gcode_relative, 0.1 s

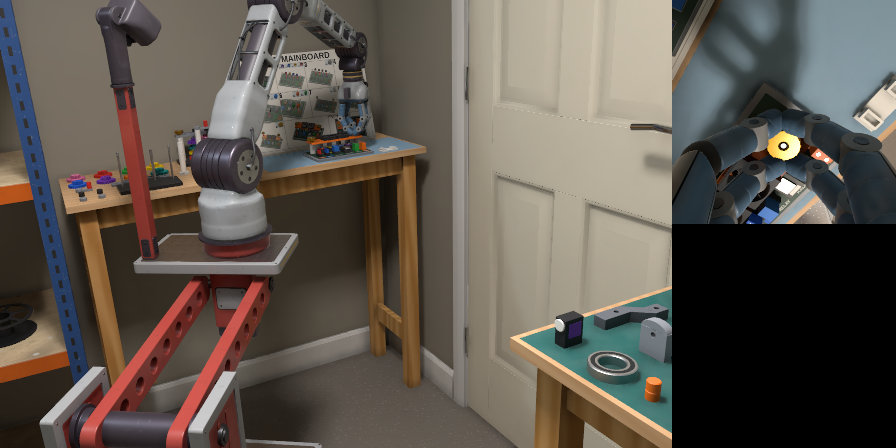R 875 -219 912, 1 0 -100, -29 -96 0, 0, tips 19 -6 147, 18 5 146, -18 6 146, -18 -5 146. Base. Camera -1072 -509 1272, 93 18 -32, 17 -98 -6

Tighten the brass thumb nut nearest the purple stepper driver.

G91 G1 X0.0 Y0.0 Z0.0 A0.0 B0.0 C-11.8 S0.0
